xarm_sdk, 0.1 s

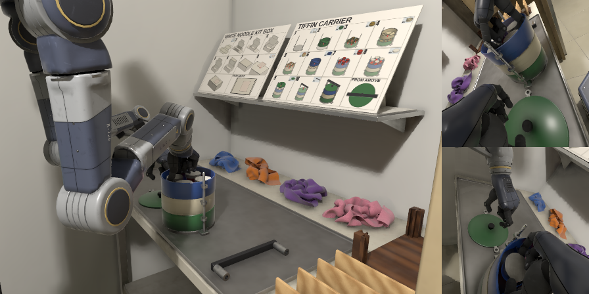R 374 68 925, -10 11 -99, 69 73 1, 26, tips 17 19 106, 16 76 107, 6 45 65, -10 42 57, -22 41 52. L 401 240 867, -1 0 -100, -38 92 0, 32, tips 16 -15 108, 15 -80 109, 7 -44 74, -10 -41 65, -21 -39 59. Base. Camera -9 -741 1240, 54 81 -23, 83 -55 0
right.set_servo_cartesian([374.4, 68.4, 925.2, 179.2, -8.6, 136.8])
right.set_gripper_position(234)
right.move_thumb(17.5, 18.6, 106.2)
right.move_index(16.3, 75.5, 106.9)
right.move_middle(6.4, 44.6, 64.8)
right.move_ring(-10.3, 42.2, 57.4)
right.move_little(-21.6, 41.0, 52.2)
left.set_servo_cartesian([401.1, 239.7, 866.6, -179.9, -0.4, -157.5])
left.set_gripper_position(283)
left.move_thumb(16.0, -14.6, 107.9)
left.move_index(15.4, -79.6, 109.3)
left.move_middle(6.6, -43.5, 74.2)
left.move_ring(-9.7, -40.7, 65.5)
left.move_little(-21.3, -38.7, 59.5)
base.move(0.0, 0.0, 0.0)

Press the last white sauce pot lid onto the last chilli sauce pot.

right.set_servo_cartesian([374.0, 68.4, 924.7, 179.3, -8.5, 136.9])
right.set_gripper_position(103)
right.move_thumb(18.1, 22.4, 105.7)
right.move_index(16.8, 71.6, 106.4)
right.move_middle(6.4, 44.7, 64.8)
right.move_ring(-10.4, 42.5, 57.4)
right.move_little(-21.0, 40.5, 52.7)
left.set_servo_cartesian([401.2, 239.7, 866.6, -179.9, -0.4, -157.5])
left.move_thumb(15.9, -14.4, 107.9)
left.move_index(15.2, -79.7, 109.4)
left.move_middle(6.6, -43.5, 74.3)
left.move_little(-21.1, -38.7, 59.5)
base.move(-0.1, 0.0, 0.0)
